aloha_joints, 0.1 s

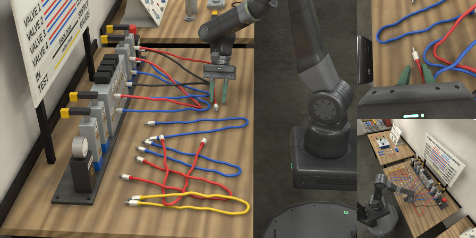R joints 24 30 95 31 70 -124, 430 -106 16, 4 52 -86, 100 -8 0, 32. Torso joints 324. Base. Camera 302 1563 1025, 13 -83 -54, -99 -13 -5
[0.417, 0.521, 1.656, 0.548, 1.215, -2.167, 0.29, 0.324, 0.000, 0.000, 0.000]

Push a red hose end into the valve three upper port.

[0.384, 0.501, 1.684, 0.559, 1.195, -2.148, 0.29, 0.324, 0.000, 0.000, 0.000]
